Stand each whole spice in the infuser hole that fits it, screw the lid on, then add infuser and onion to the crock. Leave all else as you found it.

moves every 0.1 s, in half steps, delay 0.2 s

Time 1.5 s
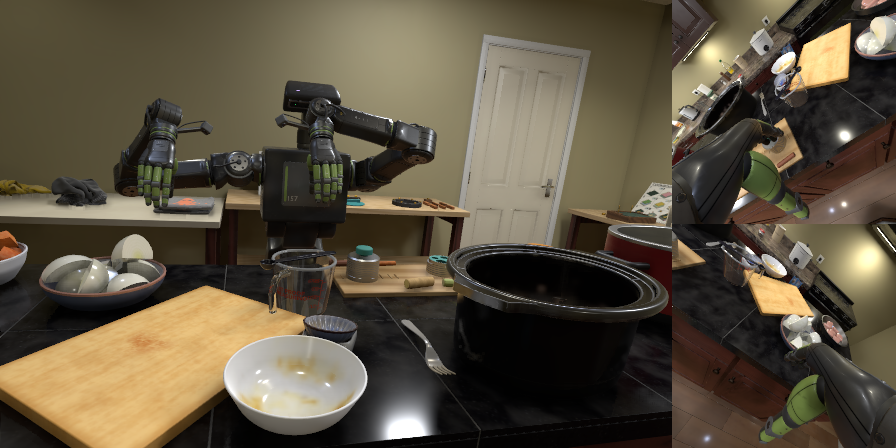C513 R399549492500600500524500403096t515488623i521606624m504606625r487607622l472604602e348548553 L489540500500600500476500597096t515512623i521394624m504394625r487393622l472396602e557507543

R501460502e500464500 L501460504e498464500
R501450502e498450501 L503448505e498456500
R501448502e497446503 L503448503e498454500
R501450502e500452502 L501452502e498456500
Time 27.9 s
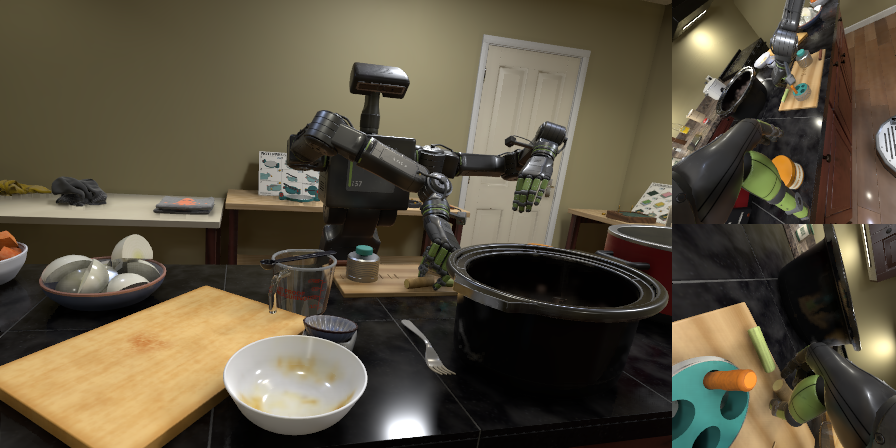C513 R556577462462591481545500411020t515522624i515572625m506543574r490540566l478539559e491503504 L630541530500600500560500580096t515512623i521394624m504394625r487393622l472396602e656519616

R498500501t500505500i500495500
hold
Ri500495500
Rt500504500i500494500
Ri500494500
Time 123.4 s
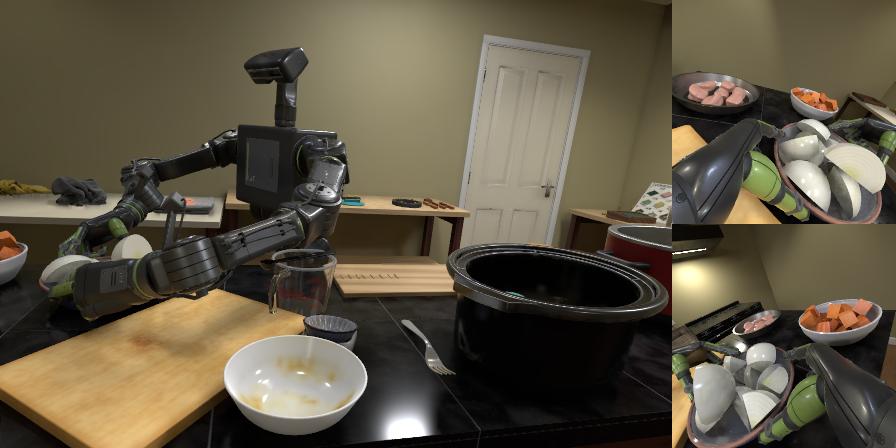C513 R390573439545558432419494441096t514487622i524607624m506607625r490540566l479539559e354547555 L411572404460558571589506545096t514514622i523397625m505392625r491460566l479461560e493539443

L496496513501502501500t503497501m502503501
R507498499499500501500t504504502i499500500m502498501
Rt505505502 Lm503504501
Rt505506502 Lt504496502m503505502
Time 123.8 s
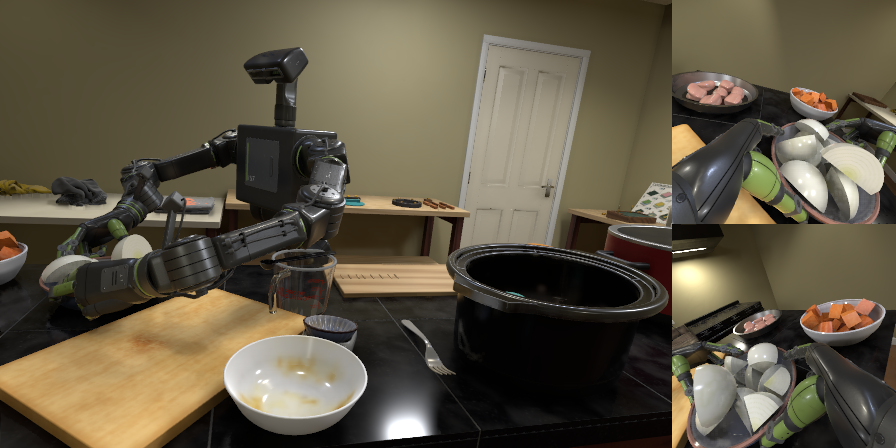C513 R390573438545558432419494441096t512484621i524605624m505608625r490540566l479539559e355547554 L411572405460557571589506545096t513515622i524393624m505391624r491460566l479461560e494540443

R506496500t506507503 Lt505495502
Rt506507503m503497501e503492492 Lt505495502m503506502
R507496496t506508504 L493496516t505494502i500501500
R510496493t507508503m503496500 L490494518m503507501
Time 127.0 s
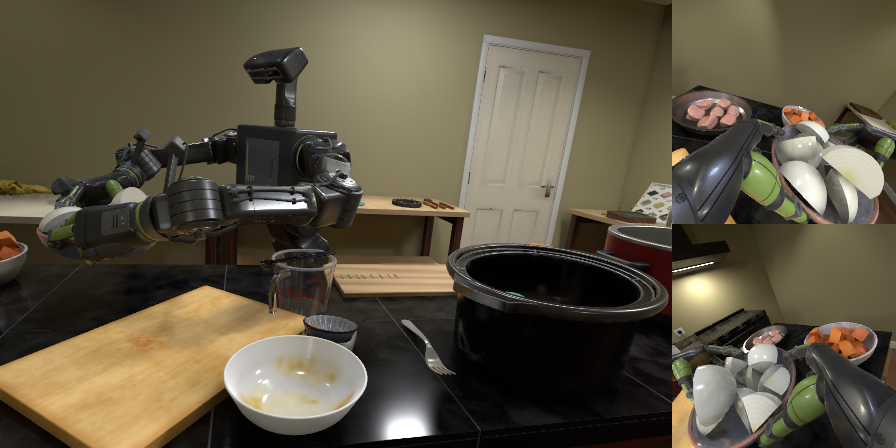C513 R387548444549552430421493439096t514485622i523602625m506608625r490540566l479539559e348535559 L408547411455551573587506549096t513515622i524394624m506392625r491460566l479461560e503533442

R476458549493494493500m504487502 L468462585507496504500t507489503
R474462551494492494500t516526505i498497501 L468464585506496506500i499500499m505520502
R474462551494492494500t516527505i498497501 L468464585506496506500m505521502
R474460551493494493500 L468466587506496506500
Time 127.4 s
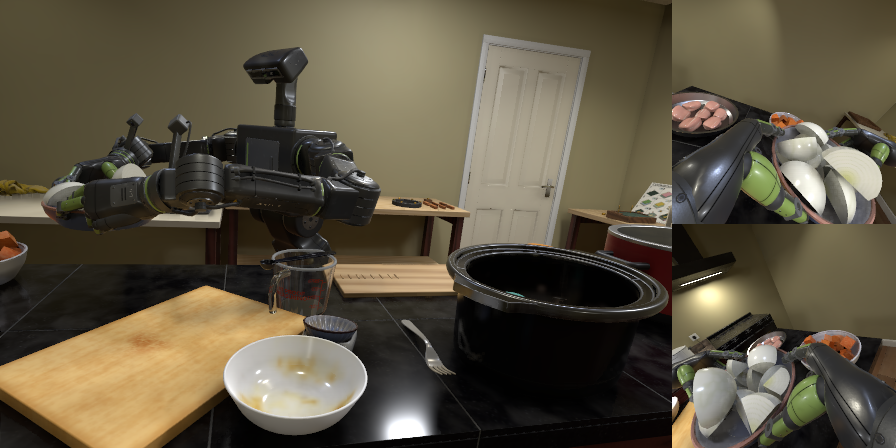C513 R381542454555548432424494435096t515485622i523598626m507608625r490540566l479539559e341531573 L404541423450548572584506554096t513515622i524394624m506392625r491460566l479461560e511532443

R476460552494494494500t516527505i499498500m503486502e485472556 L468464587506496506500m505522502
R476460552497492497500i499498500m503486502e488460554 L465464587504496504500i499502501
R477460551497492497500e493462552 L465464587503496503500i499504501e493476496
R477462551497494497500t515528505i499498501m503485502 L467464586501496501500t506490502i499505502m505523502e493468496
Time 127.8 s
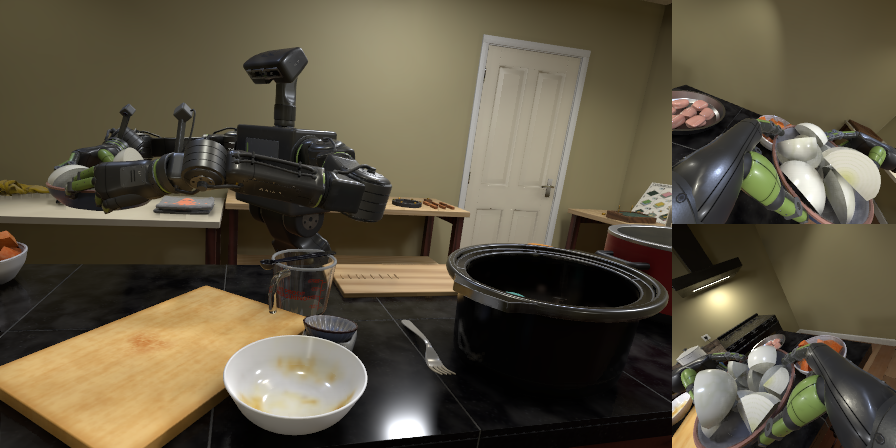C513 R372535468560545434429494430096t515486622i522595627m507608625r490540566l479539559e338525588 L397534438444545570579505560096t513515622i524395624m506392625r491460566l479461560e515529443

R476460549499494499500 L467460586500496503500i499506502e486466494
R477464548499492499500i500499501 L467464586500496503500t506491502i499506502
R480462545499492499500i500503499 L468464582500496503500i500498500m505525502
R483466542500494497500i500504499 L471466576500498503500t506493502i501493499
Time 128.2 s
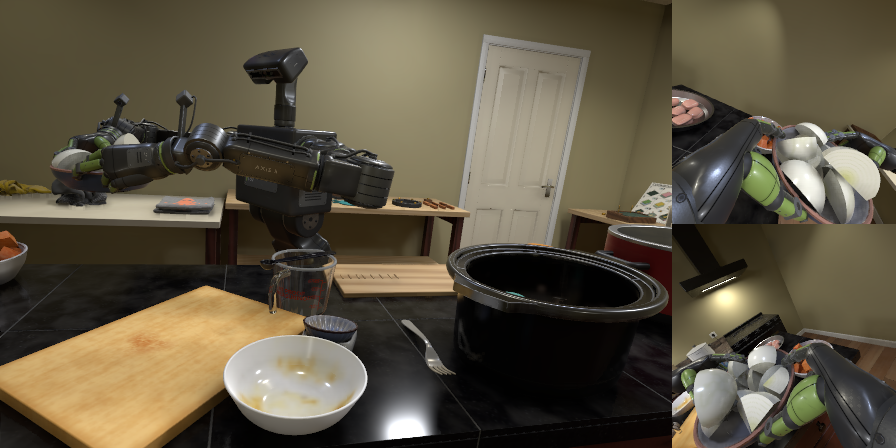C513 R365529479564545437432494427096t516486622i522594627m507608625r490540566l479539559e337517602 L393529450440545567576505564096t513513622i522402626m506391625r491460566l479461560e515522443

R490472532500496497500t514528505i500505498m503484501 L475472566500500503500i501493498
R496478521499496499500i501508497 L481478552501500504500i501496499m505526502
R504484507i501510497m502484501 L487484538t506493501m504526501
Ri501511496 Lt506493501i500496498m504526501
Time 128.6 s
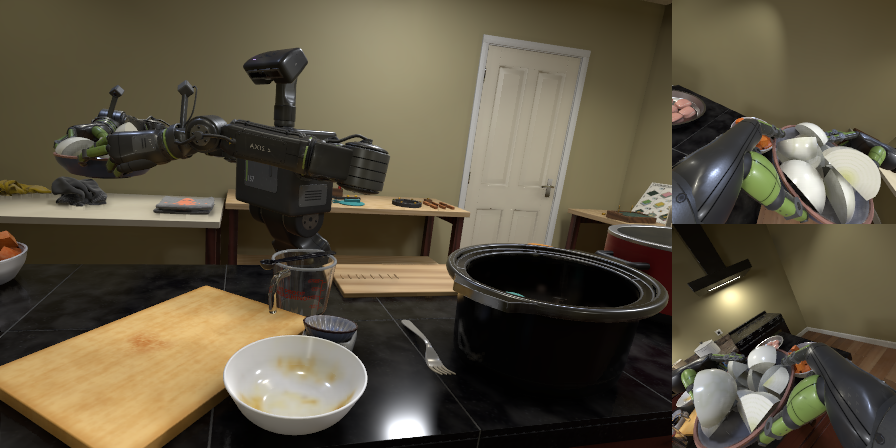C513 R360524488566545440436494424096t516486622i523596627m507607625r490540566l479539559e338517610 L388524460437544564573505568096t513514622i524397625m507392625r491460566l479461560e513517443

R513490493i500511496 Lt506494501i500496499m504527501
Ri500510496m502484502
Rt513528505i500510496
Ri500510496m503483502 Lt505493502m504527501
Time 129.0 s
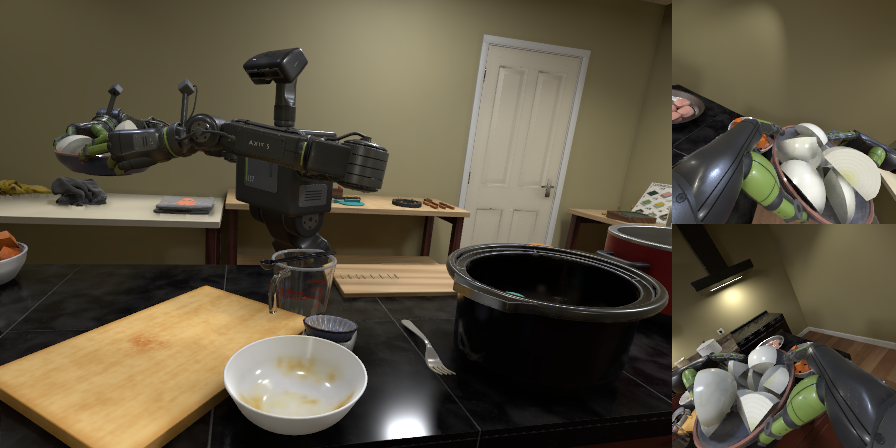C513 R360524488567545441436494423096t516486622i524601626m506607625r490540566l479539559e339517611 L388524460437544564573505568096t514515621i524393624m506392625r491460566l479461560e512517443

Ri500510496 Li499499500m504528501
R511492494i499510496
Li499500500
Rt512528505 Li499501500
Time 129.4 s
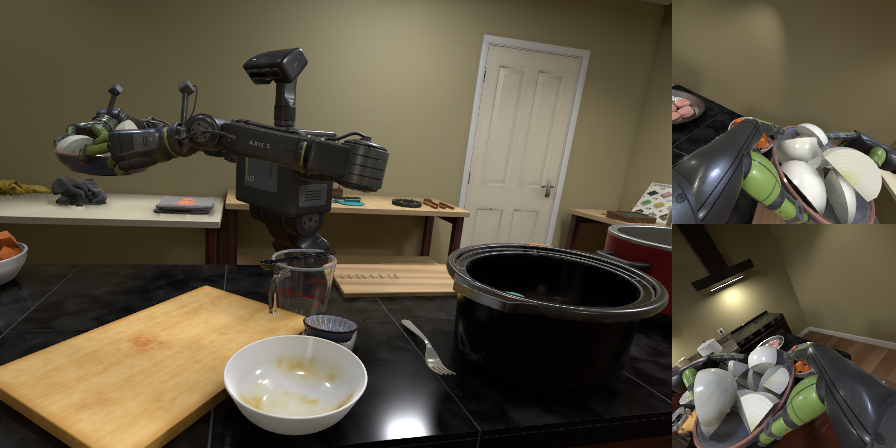C513 R360524488567545441436494423096t516486622i525608623m506607625r490540566l479539559e339517611 L388524460437544564573505568096t514516621i524392624m506393625r491460566l479461560e512517443

Ri499502499
Ri499499500 Lt505492502
Ri499498500
Ri500498501
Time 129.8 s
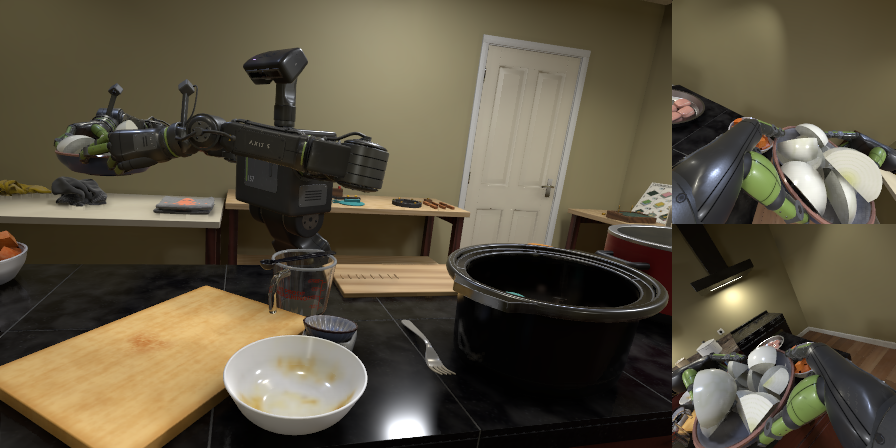C513 R360524488567545441436494423096t516486622i523611622m506606625r490540566l479539559e339517611 L388524460437544564573506568096t514516621i524397625m506393625r491460566l479461560e512516443

Rt511528505i500498500
Ri500498501m503484501 Li499495498
Ri499496501 L493492521i499494498
Ri499496502 Li499493498
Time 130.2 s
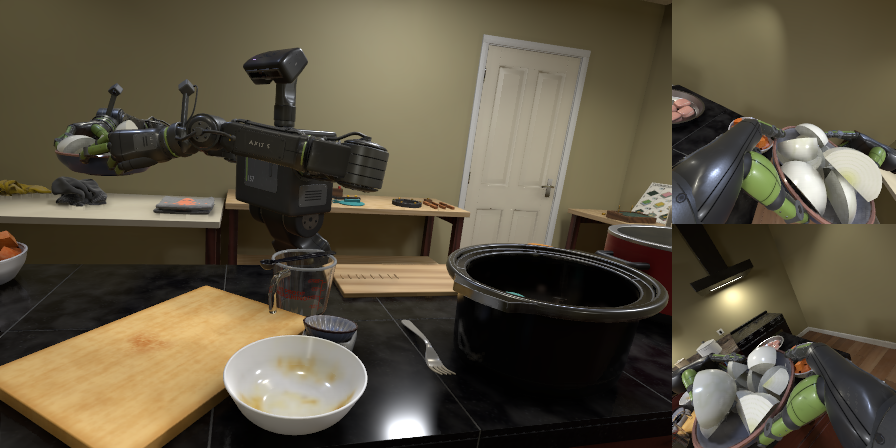C513 R360524488567545441436494424096t516485622i524610622m506606625r490540566l479539559e339517611 L388524460437544564573506568096t514516621i524397625m506393625r491460566l479461560e512516443

Rt511527506i499495502 Lm504528500
Lt505492502i499495498
Rt510527506i499495502m503485501
Ri499495502
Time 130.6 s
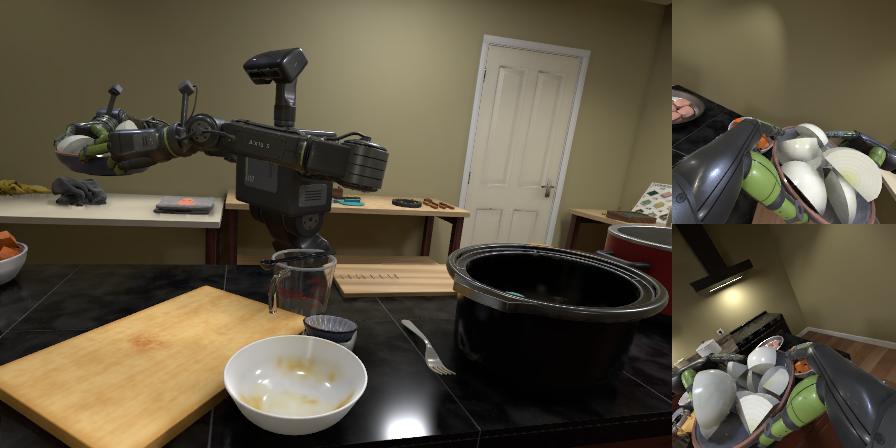C513 R360524488566545440435494424096t515484621i524608623m506605625r490540566l479539559e339517611 L388524461437544564573506568096t514516621i524392624m506394625r491460566l479461560e512516443

Rm503486501
R514492494t511528506i499495502 Li499500500m504527501
Ri499495502m503487501 Li499501500
Rt511529506i499495502 Li500502501
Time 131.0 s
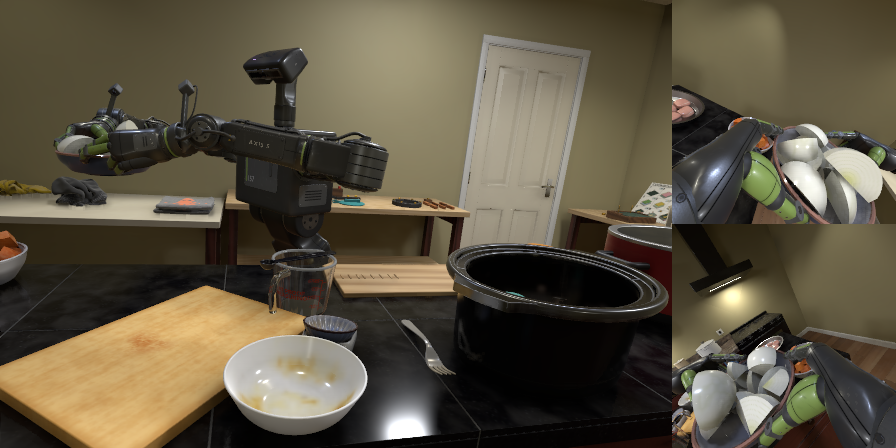C513 R360524488566545440435494424096t515484622i524607624m506605625r490540566l479539559e339517611 L388524461437544564573506568096t514516621i523391623m506394625r491460566l479461560e512516443

Rm504487501 Li500502501
Rm504487501 Li500503501
Rt511530505 Li500503501
Rt511530506i498500500 Li500503501 B499501503
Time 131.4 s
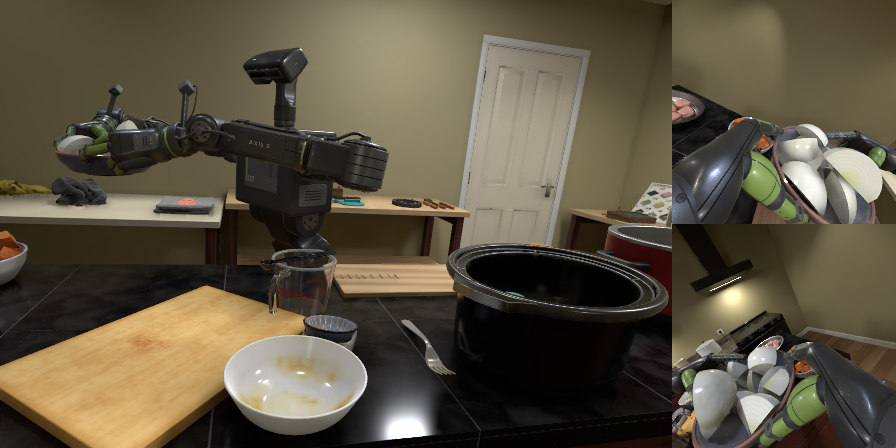C513 R360524488566545441436494424096t514485622i524603625m506606625r490540566l479539559e339517611 L388524460437544564573506568096t514516621i524392623m506394625r491460566l479461560e512516443

Rm504487502 Li499503501 B498502505
Rt512530506i498501500 Lt505491502i499503501 B497503507
Ri498502499 Li499503501 B496504509
Rm505486501 Li499503501 B495504512
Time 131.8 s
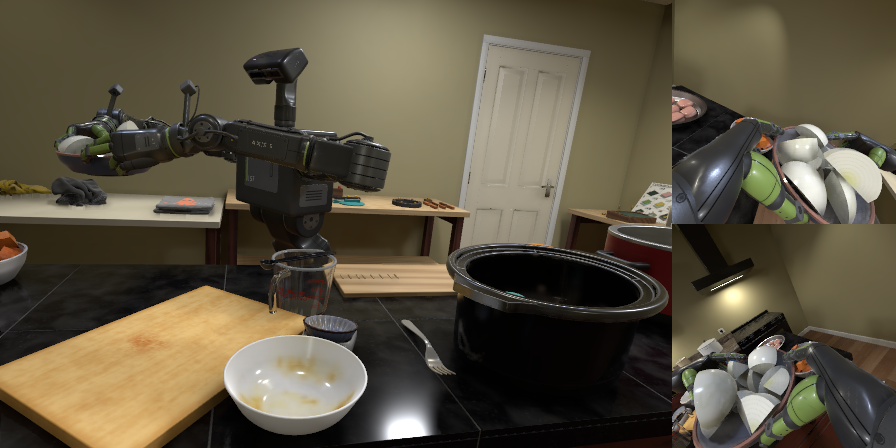C513 R362524487567545442437495423096t514486622i524603625m506607625r490540566l479539559e339517609 L390524459436544563572506569096t514516621i524393624m506394625r491460566l479461560e515516443

Rt513529505i498503498 Li499504501 B495505513
Ri498505498 B495505514
Ri499506498 B494506515
Ri499507497 B493506517
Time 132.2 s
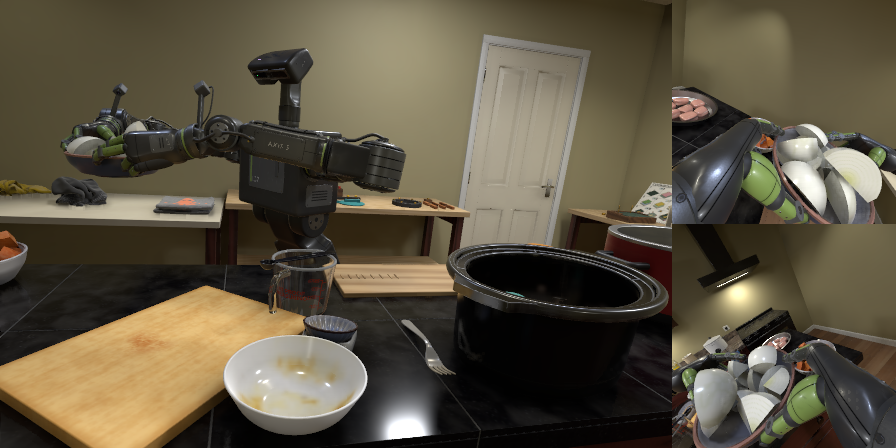C513 R368524483570545444440494420096t514486622i523601626m506607625r490540566l479539559e340517605 L398524457434544560569506572096t514516621i524396624m506393625r491460566l479461560e523516445

Lt505491502 B493506517
Rt513528505i498507497m505484502 Li499503501 B494506517
Ri498508497 Li499504501 B494506516
Rm505483502 Li498505501 B494506516
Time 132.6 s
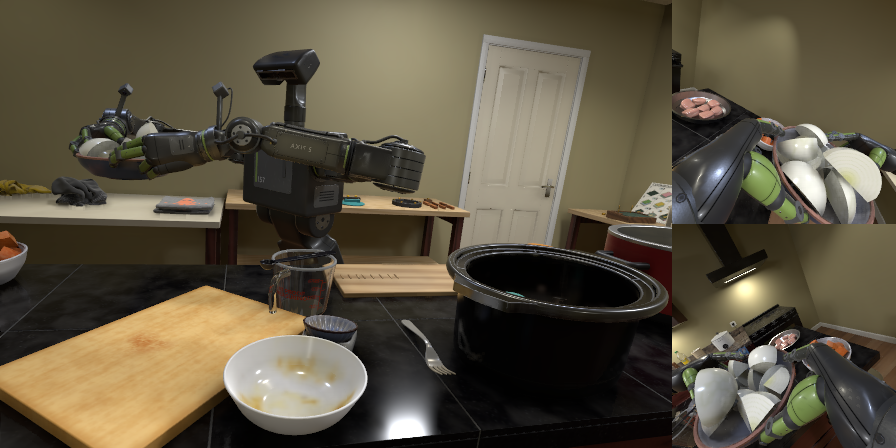C513 R377524479573545448444494417096t514487623i524603625m506608625r490540566l479539559e343517599 L408524454430544557565506575096t514516621i524396625m506393625r491460566l479461560e533516449

Ri498509497 Lt505491503i499504501 B494506515
Rt513527505 Li499502501 B495505514
Ri498508497m505482502 Lt505490503i500502501 B495504512
Ri498508497 Lm504528501 B496504510
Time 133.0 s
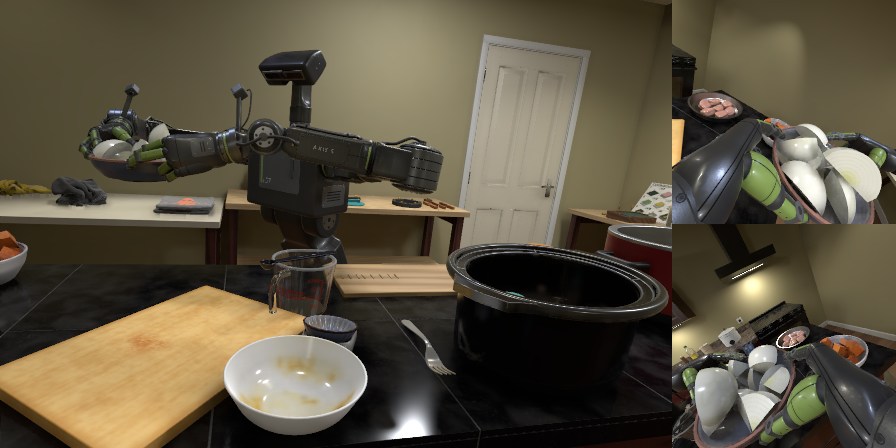C513 R385524475575545452448494415096t514487623i524605625m506608625r490540566l479539559e345517593 L416524451428544553562506578096t514516621i523402626m506393625r491460566l479461560e542516452

Rt514526505m505481502 Li500499500 B497504508
R511492495498502497500 Li501493498 B497502506
Lt505490502i501492498 B498501504
Rm504482501 Lt505491502
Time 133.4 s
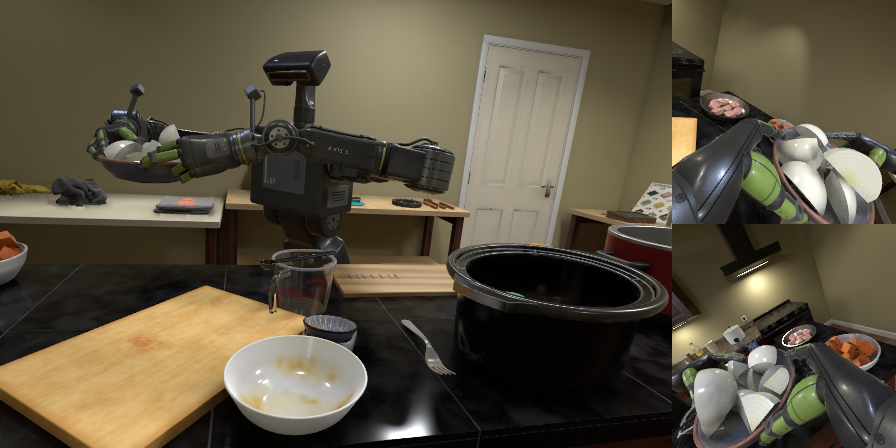C513 R389524473576545453450494413096t515486622i524611622m507607625r490540566l479539559e346517590 L422524450427544552560506580096t514516621i523400626m506394625r491460566l479461560e547516455

Ri498500500 Li500495498 B500501502
Ri498499501 Li500496499 B499501503
Rt512529505i499498501 B498502505
Ri499497501 Li499497499 B497503508
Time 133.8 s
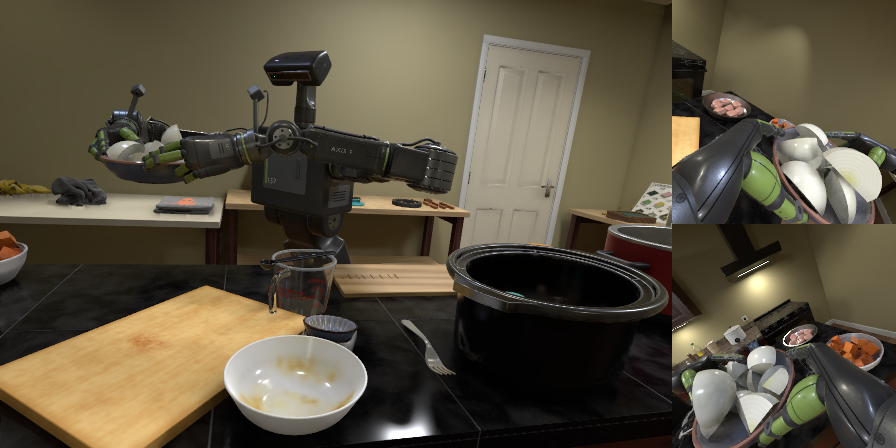C513 R389524472576545454451494413096t516485622i523611622m507606625r490540566l479539559e346517589 L423524450426544551559506580096t514516621i524395624m506393625r491460566l479461560e548516455

Ri499496502 L493490522 B496504510
Ri499495502m503483501 B495504512
Rt512530505i499494502 Li499500500 B495505513
Ri499494502 Li499501500 B494506514
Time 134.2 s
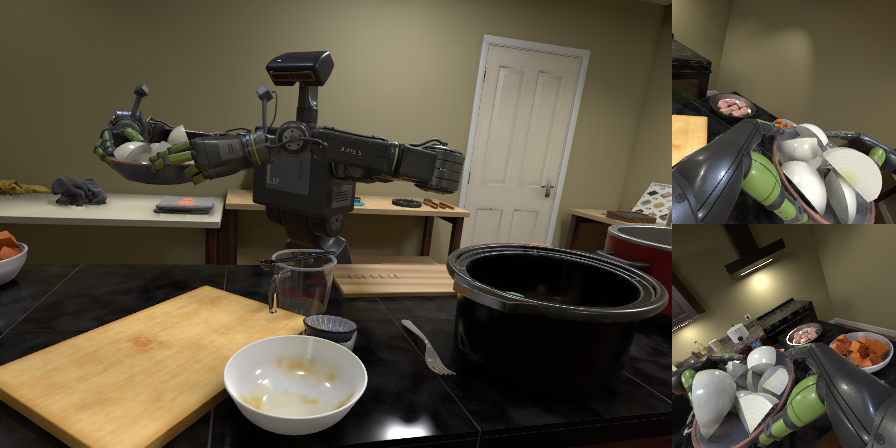C513 R395524470578545456453494412096t516485622i524610623m507606625r490540566l479539559e348517586 L429524449425544549557506582096t514516621i524392623m506393625r491460566l479461560e554516458

R514492496t511530506i499494503m503484501 B494506515
Ri499493503 Li499501500 B494506517
Rt511529506 Li499501500 B494506517
Ri498493502m503485501 B493506517
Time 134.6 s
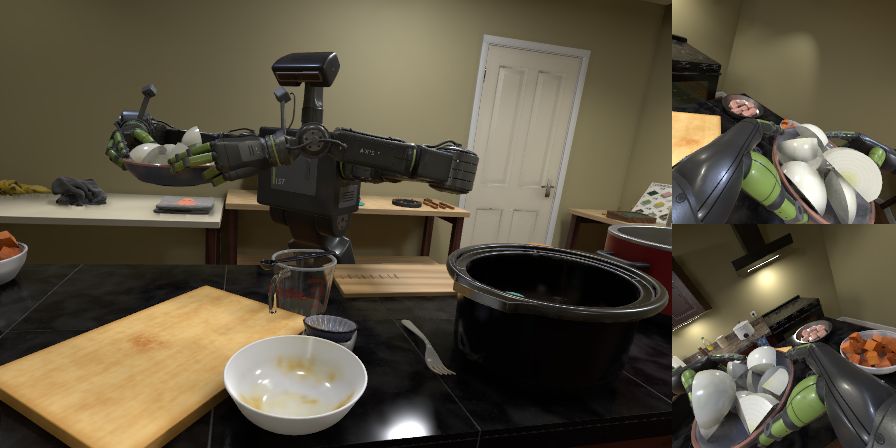C513 R403524467580545459457494410096t515485622i524608623m507605625r490540566l479539559e351517581 L438524448423544545553506585096t514516621i524393623m506393625r491460566l479461560e562516463

Ri498493502 Li499503501 B493506516
Rt511530506i498493502m503486501 Li499504502 B494506516
Ri498492503 Li499506502 B494506515
Rt511531506m503487501 Li499507502 B495505513
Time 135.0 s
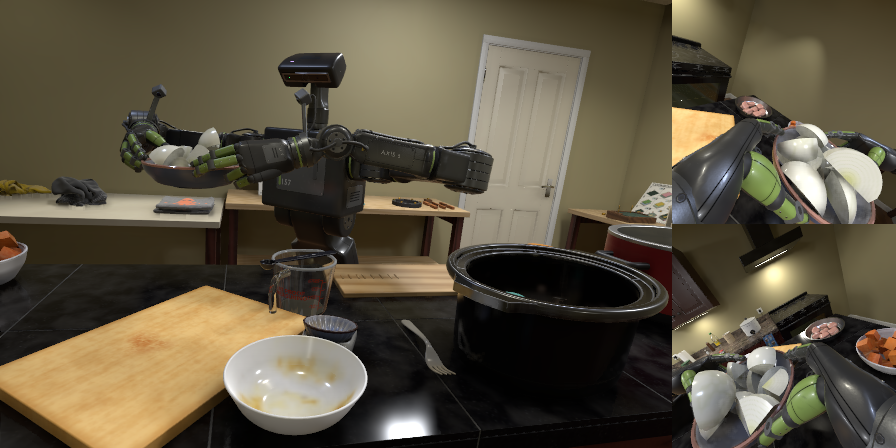C513 R412524464582545463462494408096t515484622i524607623m506605625r490540566l479539559e354517575 L448524447420544541549506587096t514516621i524394624m506394625r491460566l479461560e571516468

Lt505490503i498506502 B495504512
Rt511531506 Li499503501 B496504510
Rt511532506i498492502m504488501 B497503508
B498502506
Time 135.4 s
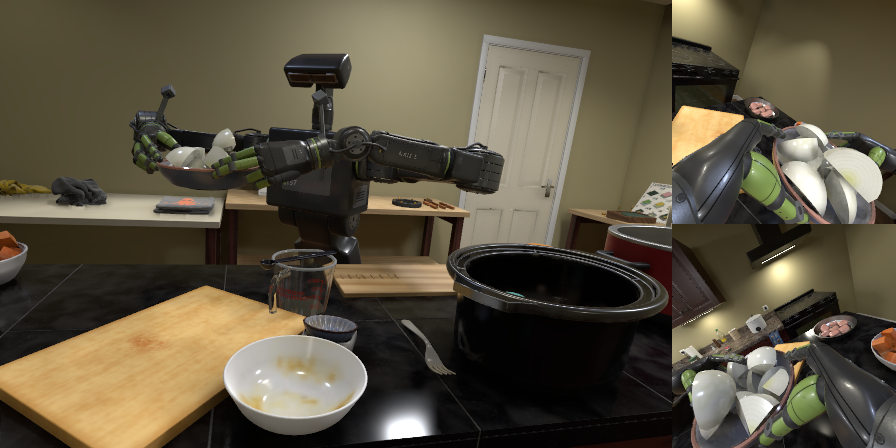C513 R419524463583545467465494406096t515485622i524605625m506605625r490540566l479539559e357517571 L455524447419544538545506589096t514517621i523401626m506394625r491460566l479461560e578516472

Ri498497501 Li500496499 B498501504
Rt511532505i499501499 Lt505489503i501493498
Ri499502499 Li501493498 B500501501
Rt512532505i499502499m505487501 Li500493498 B499502503
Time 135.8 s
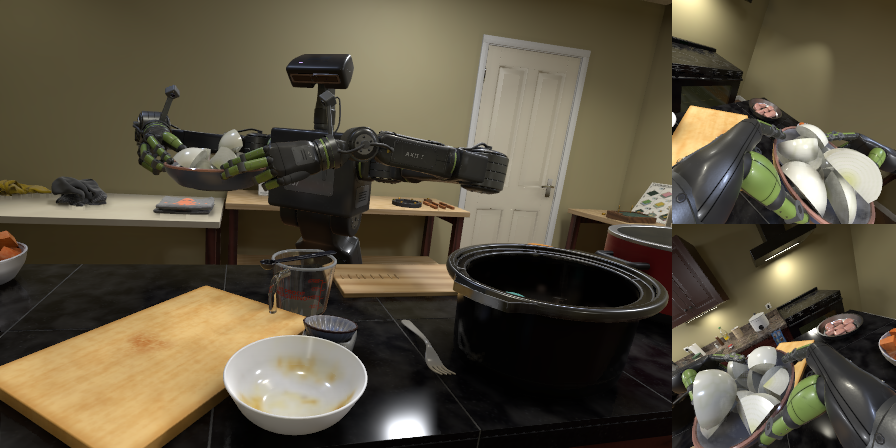C513 R421524462583545468467494406096t514486622i523600626m506606625r490540566l479539559e358517570 L458524446418544537544506590096t514516621i523399626m506394625r491460566l479461560e580516474

Ri500506498 Lt505490502i500494498 B498502506
Rt513530505i500508497 Lt505491502 B497503508
Rt513529505i500509497m504485502 B496504510
Rt513528505i500510496 Li499498499 B495504512
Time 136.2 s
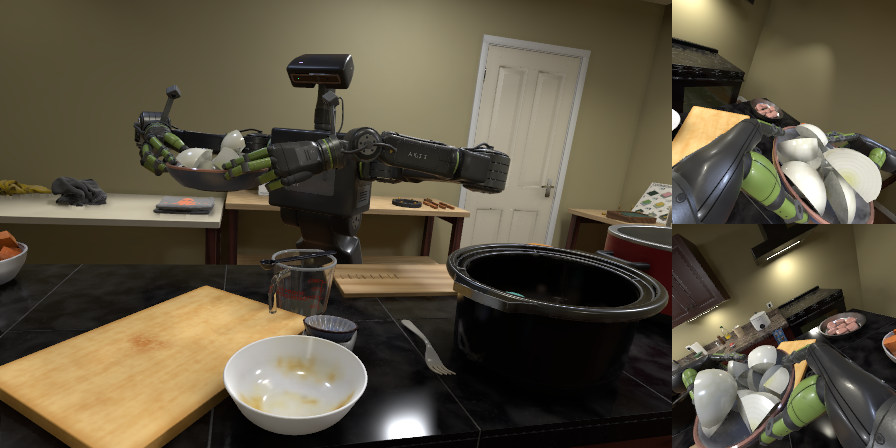C513 R424525462584545470469495405096t514487623i523598627m507608625r490540566l479539559e359517568 L460524446418544536542506590096t513515621i524393624m506393625r491460566l479461560e583516476

Rt513527505i500510496 Lt505491502 B494505514
Ri500511496 Li499500500m503529500 B494506515
Rt513526505i500511496m503484502 B494506516
Ri499511496m503483502 B494506516
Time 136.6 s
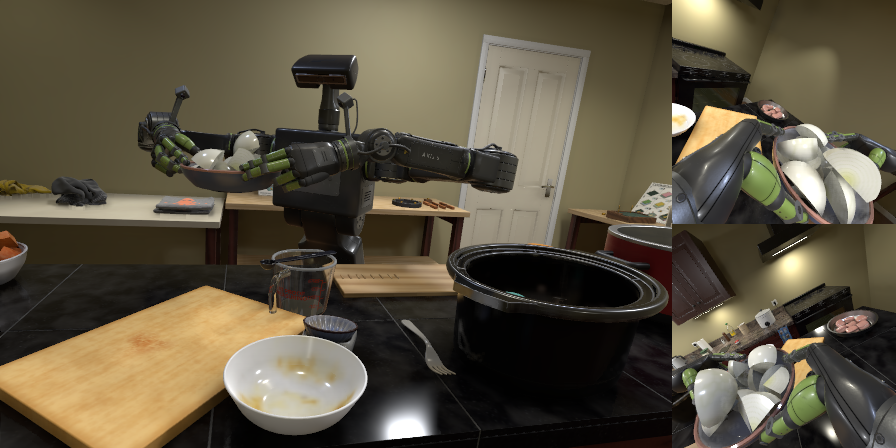C513 R432524461585545473473495404096t514487623i524602626m507608625r490540566l479539559e362517564 L469524447416544532539506592096t513515621i524393624m506393625r491460566l479461560e590516481

Rt514526505 Li499500500 B494506517
Li499501500 B493506517
Ri499501499 B493506516
Ri500499500 B494506515
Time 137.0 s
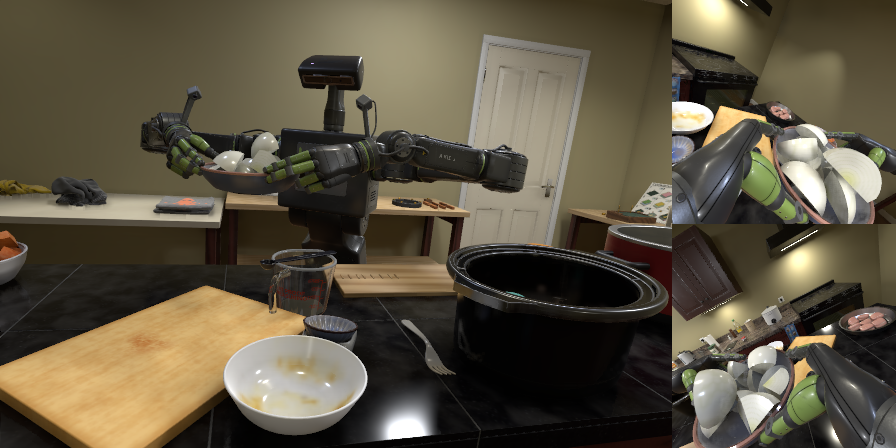C513 R441524459586545477477495403096t515486622i523612622m506606625r490540566l479539559e366517559 L479524447415544528534506594096t513516621i524393624m506393625r491460566l479461560e598516488

Ri500498500 Lm504528500 B495505514
Ri500498500 Li499501501 B495505513
Lt505490503 B495504512
Ri499499500 Li499502501m505528500 B496503510
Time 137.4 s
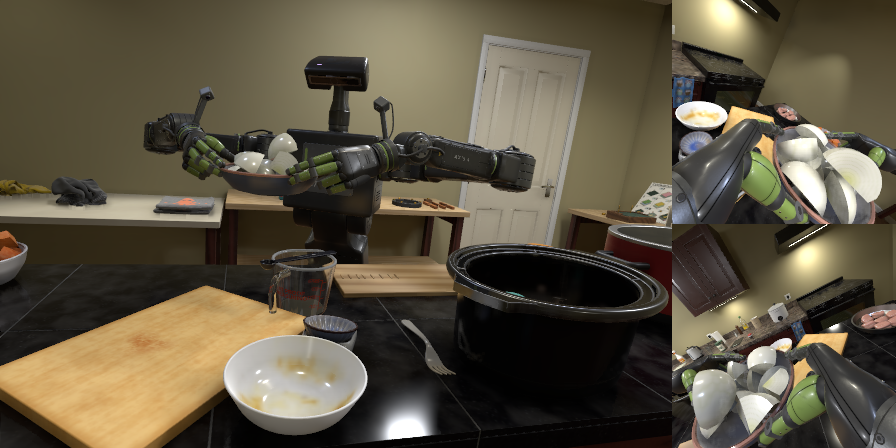C513 R449524458587545481481494402096t515485622i524609623m506606626r490540566l479539559e370517555 L488524448414544524530506595096t514516621i524393624m506394625r491460566l479461560e604516494

Rt513529505i499499500 B497503507
Ri499498500 B498502504
Rt512530506m504487501 Lt505488503i500501500 B499501502
Ri499498501 B499501503
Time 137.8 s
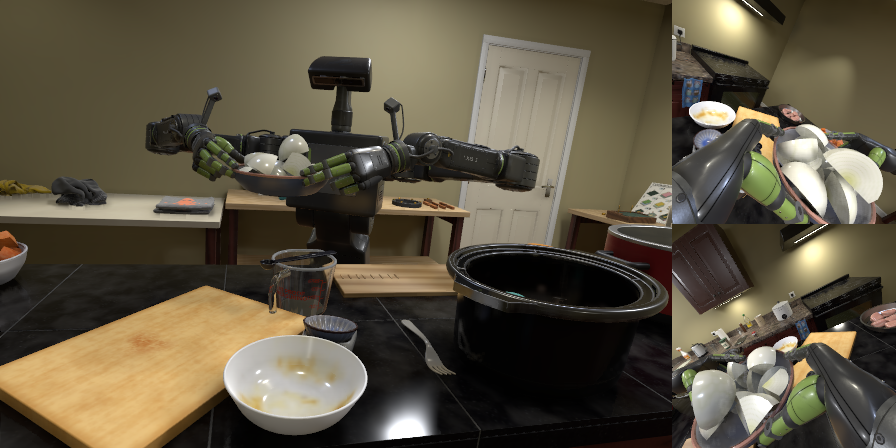C513 R454524458588545483484494402096t516485622i524607624m506605626r490540566l479539559e372517553 L492524449413544522528506596096t514517621i523394624m506395625r491460566l479461560e608516497

Lm505526500 B498502506
Rm504488501 Lt505489503 B497503508
Rt512531506i499497501 Li499495498
Lt505490503i500494498 B500502503
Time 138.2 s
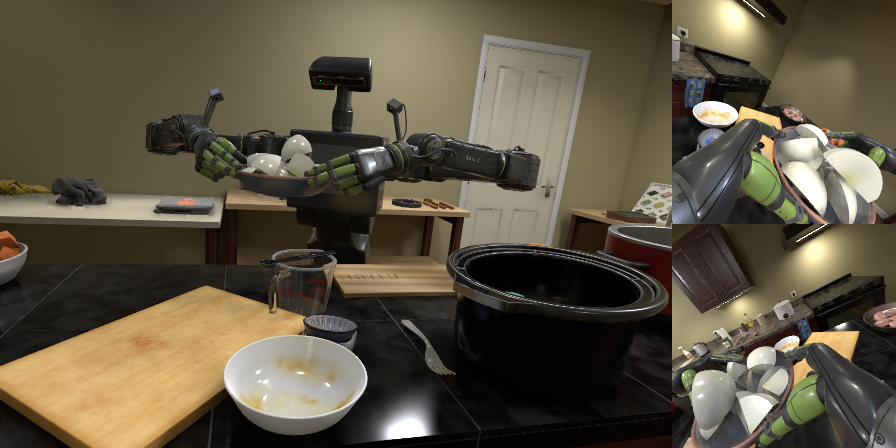C513 R456524458588545484485494401096t515485622i524608623m507605626r490540566l479539559e373517552 L495524449413544521526506596096t514516621i524399626m506394625r491460566l479461560e610516500

Ri499496502m503488501 Li500493498m505527501 B500502504
Ri499495502m503489501 Li500492497 B500504506
Lt505489503i499493497m505526501 B500505508
Rt511532506i499495502 B500507510
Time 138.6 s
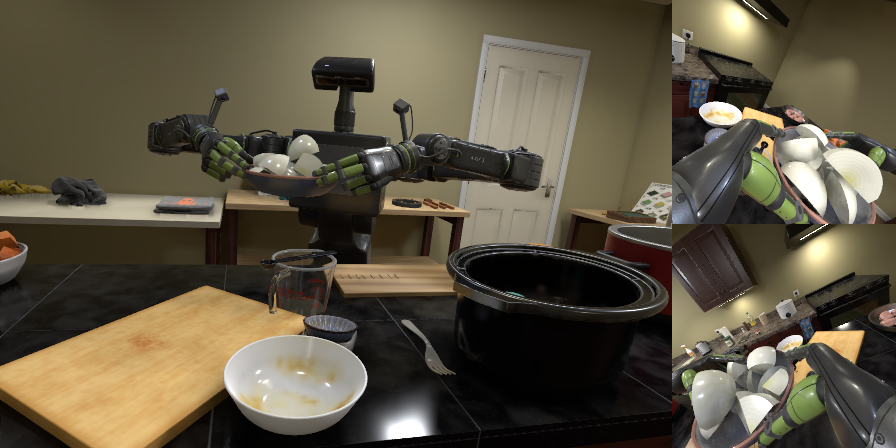C513 R459524457588545485487494401096t515485622i524607624m507605626r490540566l479539559e375517550 L498524449413544520525506597096t514517621i524395624m506394625r491460566l479461560e612516501

Ri498495502 B499508513
Rt512532505 Lt505490502 B499509514
Rm504489501 Li500501500 B499510515
Lt505491502i500502501 B499510515
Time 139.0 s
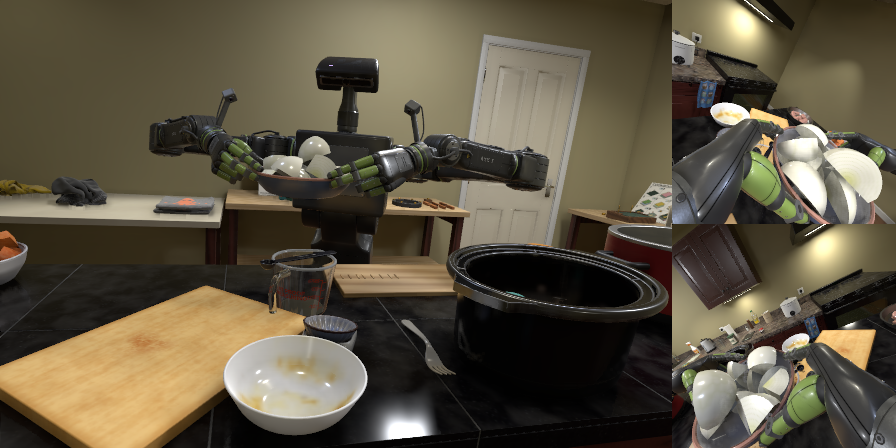C513 R467524455589545489490494401096t514486622i524604625m506606625r490540566l479539559e379517545 L506524449412544517521506598096t514516621i523390622m507393625r491460566l479461560e618516505

Lt505491502i500504501 B499510515
Ri499502499 Li500506502 B499510515
Rt514530505i499503499 Li499507502 B499509515
Ri499504499m504486502 Li499508503 B500508514
